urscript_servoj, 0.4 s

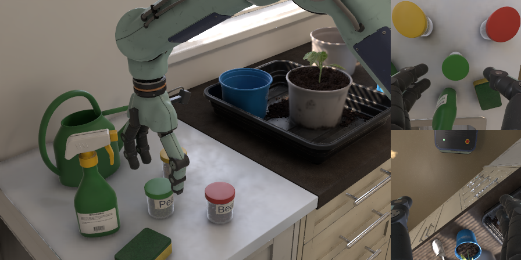R joints -32 30 5 80 -48 99 -79, 531 28 309, 0 0 -100, 0 100 0, 152, tips 0 -92 177, 15 90 178, -15 90 178. L joints 54 18 -6 87 -29 68 -29, 332 760 105, 1 0 -100, -71 -71 0, 99, tips 0 62 176, 15 -60 178, -15 -60 178. Torso joints 542. Camera -449 607 654, 86 8 -50, 8 -100 -3
servoj([-0.5671, 0.5214, 0.0851, 1.3956, -0.8455, 1.7332, -1.3820]) # right
rq_move(0) # right
set_thumb([0.000, -0.092, 0.177]) # right
set_index([0.015, 0.090, 0.178]) # right
set_middle([-0.015, 0.090, 0.178]) # right
servoj([0.9392, 0.3096, -0.0976, 1.5109, -0.5028, 1.1911, -0.5007]) # left
rq_move(89) # left
set_thumb([0.000, 0.062, 0.176]) # left
set_index([0.015, -0.060, 0.178]) # left
set_middle([-0.015, -0.060, 0.178]) # left
set_torso([0.542])

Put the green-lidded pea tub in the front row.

servoj([0.9462, 0.3506, -0.1014, 1.5403, -0.4739, 1.1039, -0.4700]) # left
rq_move(115) # left
set_thumb([0.000, 0.052, 0.176]) # left
set_index([0.015, -0.051, 0.178]) # left
set_middle([-0.015, -0.052, 0.178]) # left
